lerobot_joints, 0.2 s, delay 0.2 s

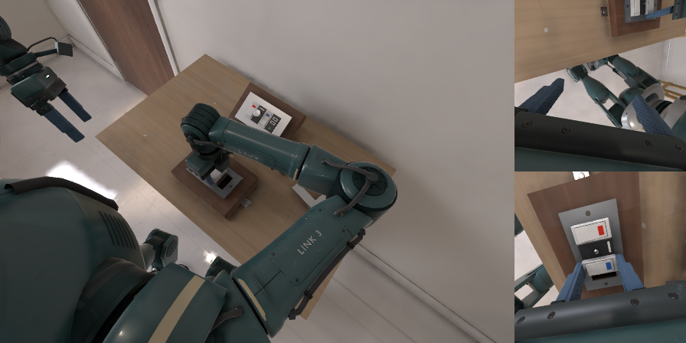R joints 83 30 -94 118 -99 87 13, 356 -68 68, 0 0 -100, 97 -25 0, 49. L joints 84 83 -76 131 -59 82 -170, 289 230 189, -14 -48 -87, -57 -68 47, 110. Torso joints 397. Base. Camera 139 -267 647, 41 16 -90, 40 -91 2
{"right_j1.pos": 83.2, "right_j2.pos": 29.8, "right_j3.pos": -93.8, "right_j4.pos": 117.5, "right_j5.pos": -98.6, "right_j6.pos": 86.5, "right_j7.pos": 12.6, "right_grip.pos": 44, "left_j1.pos": 84.2, "left_j2.pos": 83.5, "left_j3.pos": -75.5, "left_j4.pos": 130.8, "left_j5.pos": -59.2, "left_j6.pos": 81.6, "left_j7.pos": -170.2, "left_grip.pos": 100, "t1.pos": 396.5, "forward.pos": 0.0, "left.pos": 0.0, "turn_left.pos": 0.0}

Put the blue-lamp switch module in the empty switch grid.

{"right_j1.pos": 82.7, "right_j2.pos": 29.9, "right_j3.pos": -95.3, "right_j4.pos": 117.3, "right_j5.pos": -99.6, "right_j6.pos": 85.2, "right_j7.pos": 12.5, "right_grip.pos": 36, "left_j1.pos": 84.1, "left_j2.pos": 83.4, "left_j3.pos": -75.6, "left_j4.pos": 130.8, "left_j5.pos": -59.2, "left_j6.pos": 81.5, "left_j7.pos": -170.2, "left_grip.pos": 100, "t1.pos": 397.0, "forward.pos": -0.1, "left.pos": 0.1, "turn_left.pos": 0.0}
